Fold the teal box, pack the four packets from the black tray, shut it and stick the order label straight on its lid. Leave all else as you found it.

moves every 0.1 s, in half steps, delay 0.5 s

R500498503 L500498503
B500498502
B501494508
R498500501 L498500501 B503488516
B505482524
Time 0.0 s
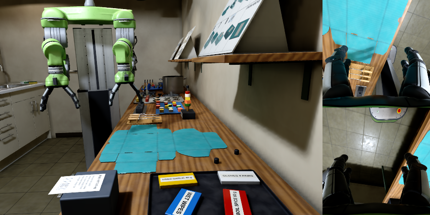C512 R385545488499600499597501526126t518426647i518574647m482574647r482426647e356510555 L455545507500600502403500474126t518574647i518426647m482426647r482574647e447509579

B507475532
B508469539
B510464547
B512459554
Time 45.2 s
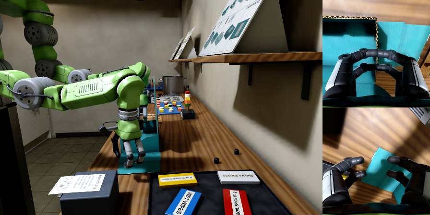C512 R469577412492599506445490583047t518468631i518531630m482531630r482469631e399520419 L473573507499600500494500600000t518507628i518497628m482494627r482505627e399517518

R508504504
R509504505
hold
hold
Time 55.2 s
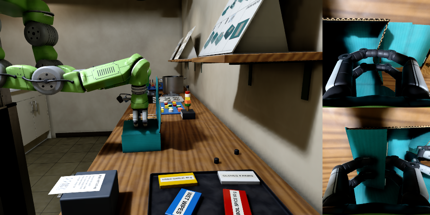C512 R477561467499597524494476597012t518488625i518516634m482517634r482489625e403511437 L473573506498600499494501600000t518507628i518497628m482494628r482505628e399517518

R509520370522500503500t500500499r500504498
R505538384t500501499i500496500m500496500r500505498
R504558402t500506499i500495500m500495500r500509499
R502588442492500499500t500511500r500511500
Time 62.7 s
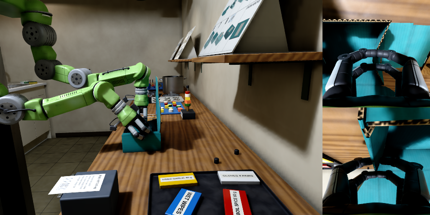C512 R484570457568573504494501600010t518488627i518514626m482507628r482496628e370535431 L473573506498600499494501600000t518507627i518496628m482494628r482505628e401517518

Rt500513492i500483490m500473481 L490538510
Rt499511493i500485492m500475483r500523483
Rt499513491i500483490m500473480r500525480
hold
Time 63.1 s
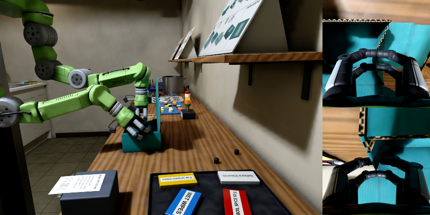C512 R484569457575566504494501600009t518489628i518514627m482506631r482497631e365536429 L473573506498600499494501600000t518507627i518496628m482494628r482504628e399517518

R504504505i500482490
R504516505497500505500t501513491
R507528505496500511500
R507534505497498515500
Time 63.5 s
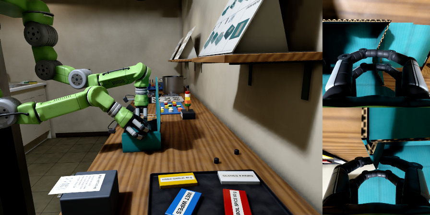C512 R483569457577564505494500600009t518490629i518515628m482506632r482496632e363537429 L473573506498600499494501600000t518507627i518496628m482494628r482504628e399517518

R505540503497498515500
R502544503497500515500i500484492
R502550503497502515500 L491540507
L491542507
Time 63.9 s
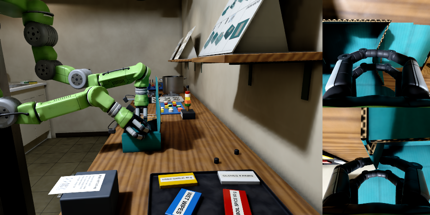C512 R483569457576565504494500600009t518490629i518514627m482506632r482496632e364536429 L473573506498600499494501600000t518507627i518496628m482494628r482505628e399517518

R502550503
R502550503499500508500
L491544507
hold
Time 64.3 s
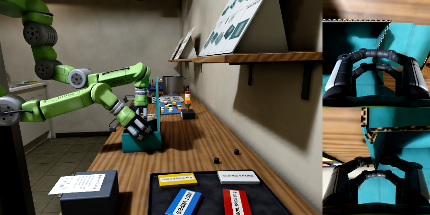C512 R484570457571570504493501600009t519489629i518514627m482506631r482496631e368535430 L473573506498600499494501600000t518507627i518496628m482494628r482505628e400517518

R502552503
R504560502497500512500
R505568503497500515500
R505570503
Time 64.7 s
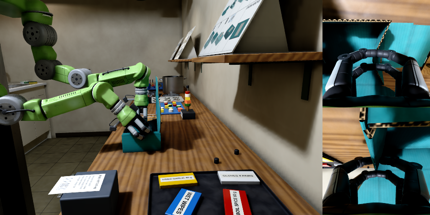C512 R484570457570572504494501600008t519489629i518514627m482505631r482496630e369535430 L473573506498600499494501600000t518507627i518496628m482494628r482505628e400517518

hold
Rt500514492i500484492m500473483r500526483
L491546507
hold
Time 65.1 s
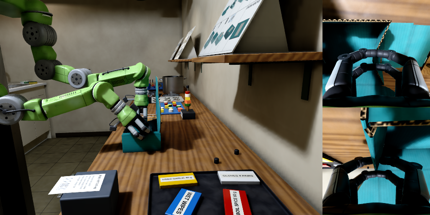C512 R484570457569572504493501600008t519489629i518514627m482506630r482496630e369535430 L473573506498600499494501600000t518507627i518496628m482494628r482505628e400517518

hold
R501550502500502503500
R500532503501502492500
R500514503502500486500
R500498503500500484500
R502496503500500487500 L490542510
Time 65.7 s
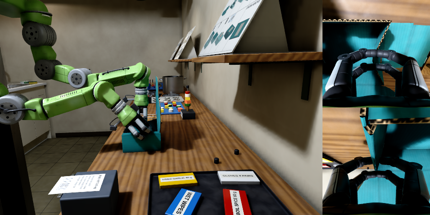C512 R484570457568573504493501600009t519489628i518514626m482506629r482495629e371534431 L473573506498600499494501600000t518507627i518496628m482494628r482505628e401517518

L490540510
hold
Ri500482490m500474479r500526480 L492538509
hold
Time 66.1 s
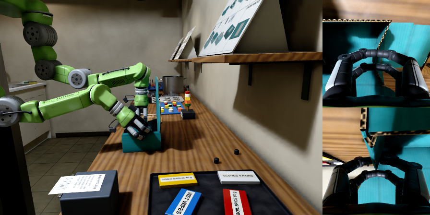C512 R484569457575566505493501600008t519490629i518514627m482505632r482495632e365536429 L473573506498600499494501600000t518507627i518496627m482494628r482504628e399517518

R505500503
R505502503
R505512503499502506500
R505524503499502511500
R505530503498500514500
R505536503497500515500
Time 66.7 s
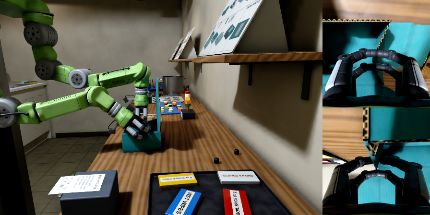C512 R484569457577564505493501600008t519490630i518514628m482505632r482495632e363536429 L473573506498600499494501600000t518507627i518496628m482494628r482504628e399517518

R504542505497500515500 L491540507
R504548505497500515500
R502550503
L491542507
hold
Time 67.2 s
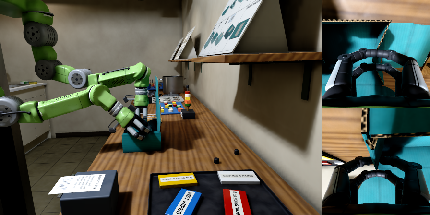C512 R484570457573568505493500600008t519490629i518514627m482505632r482495632e367535430 L473573506498600499494501600000t518507627i518496628m482494628r482505628e400517518

hold
R502560503499502511500
R502568503498502517500
R502568503 L491544507
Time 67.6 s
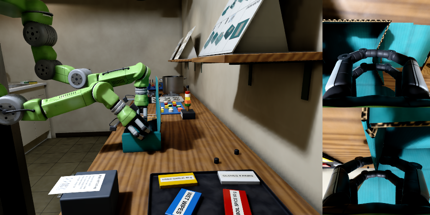C512 R484570457570572504493501600008t519490629i518514627m482505631r482495630e369535430 L473573506498600499494501600000t518507627i518496628m482494628r482505628e400517518

R502568503i500484491m500474483r500526483
hold
hold
R502550503498500501500
R501534504500500490500
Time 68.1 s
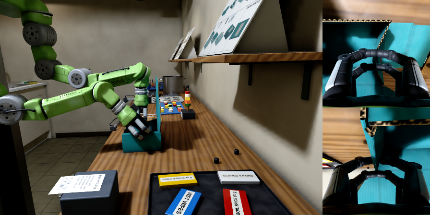C512 R484570457568573504494501600008t519489629i518513627m482505630r482495629e371534431 L473573506498600499494501600000t518507627i518496628m482494628r482505628e400517518

R501516504500500484500
R501502507502500483500
R503498508500500487500m500474480r500526480
L490542510
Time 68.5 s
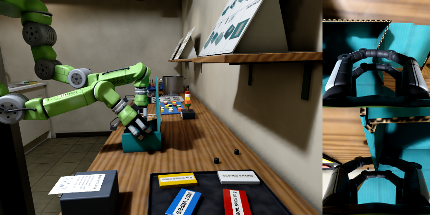C512 R484570457569572504493501600008t519489629i518513627m482505630r482495630e370534430 L473573506498600499494501600000t518507627i518496628m482494628r482505628e400517518

L490540510
hold
L491538507
hold
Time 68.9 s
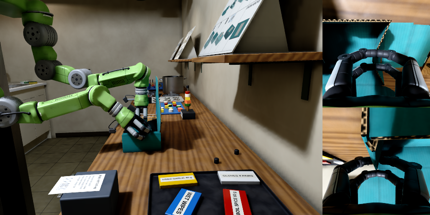C512 R484569457576565505493501600008t519489629i518513627m482505632r482496632e365536429 L473573506498600499494501600000t518507627i518496627m482494628r482505628e399517518

R505504506
R505514506499502506500
R506524508499502511500
R506532508498500514500
R505536506500500516500
R504542505500500516500 L491540507
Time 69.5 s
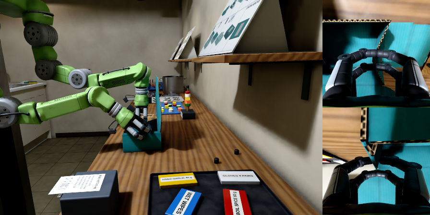C512 R484569458577564505493501600008t519490629i518513628m482505632r482496632e364536429 L473573506498600499494501600000t518507627i518496628m482494628r482505628e399517518

R504548502498500514500
R504550502497500512500 L491542507
hold
R502548503499502508500
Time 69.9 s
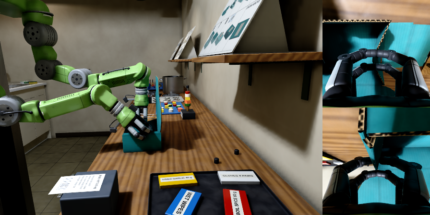C512 R485570458573568504493501600008t519489629i518513627m482505632r482496631e367535430 L473573506498600499494501600000t518507627i518496628m482494628r482505628e400517518

L491544507
hold
R502550503 L491544507
R502558503499500511500
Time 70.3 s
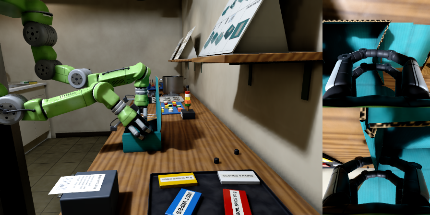C512 R485570458570572504493501600007t519489629i518513627m482505630r482496630e369534430 L473573506498600499494501600000t518507627i518496628m482494628r482505628e400517518

R501566502497500515500
R501568502
hold
R500568503499502511500m500473483r500525483
hold
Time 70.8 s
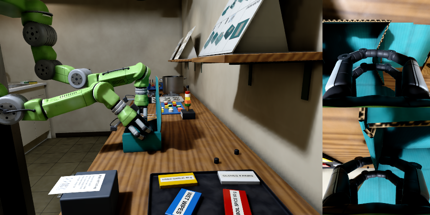C512 R485570458570572504493501600007t519489629i518513627m482505630r482496630e370535430 L473573506498600499494501600000t518507627i518496628m482494628r482505628e400517518

hold
R500562503486500508500
R499556506472502507500
R499552506469502507500
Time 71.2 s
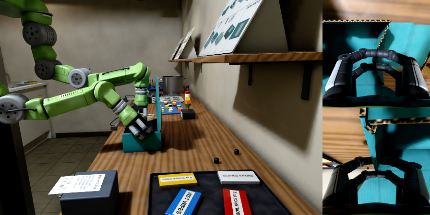C512 R485570458568573504493501600007t519489628i518513627m482506629r482496629e371534431 L473573506498600499494501600000t518507627i518496628m482494628r482505628e400516518

R499550508474500506500
R498548507477500506500
R499546506477502506500
R499546506483502508500
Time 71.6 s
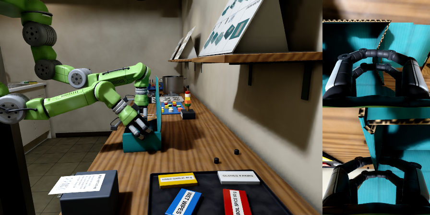C512 R485570458569573498494509599006t519490628i518512627m482505630r482495629e371534432 L473573506498600499494501600000t518507627i518496628m482494628r482505628e400517518

hold
hold
R498534504498498504500
R498522504497498500500
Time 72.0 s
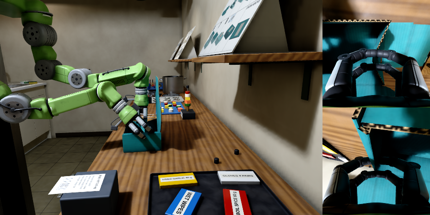C512 R485571458570570485495525597006t519490629i518511627m482504630r482494630e373534434 L473573506498600499494501600000t518507627i518496628m482494628r482505628e400517518

R499510506498498497500
R499502506499498496500
R499500506 L491542507
L491540507
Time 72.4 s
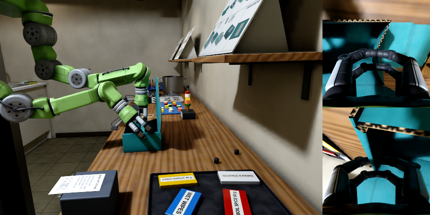C512 R485571458569570484495528596006t519489629i518511627m482504630r482494630e373534434 L473573506498600499494501600000t518507627i518496628m482494628r482505628e400517518

L491538507
R502502506
hold
L491538507
